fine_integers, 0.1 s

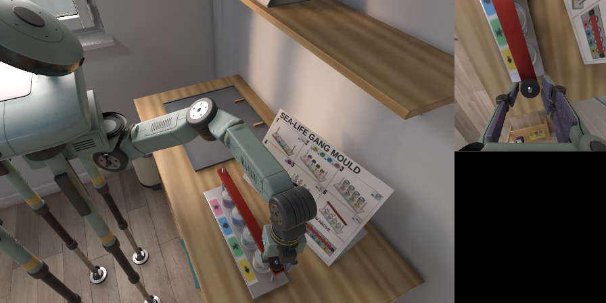R 538 -528 143, 0 0 -100, 96 -29 0, 43. Base. Camera 308 -754 853, 27 64 -72, 92 -40 -1
53784,-52758,14317,-25197,-18757,48,4279,0,0,0

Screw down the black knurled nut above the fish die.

53804,-52705,14321,-26168,-17367,52,4281,6,2,0
